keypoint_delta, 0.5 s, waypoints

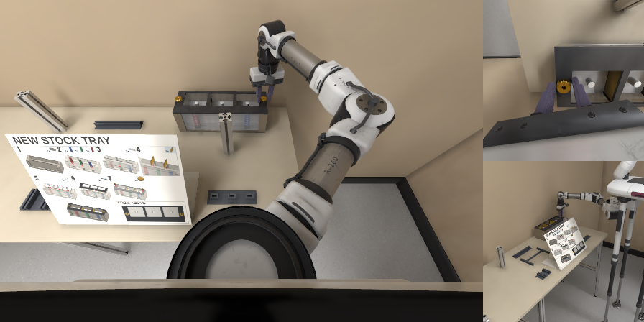R 88 481 601, 0 100 0, -98 0 -21, 33. Base. Head 0 57. Camera 610, 0 84 54, 100 0 0

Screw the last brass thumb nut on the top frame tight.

R500500500468500493532500507 B500500500
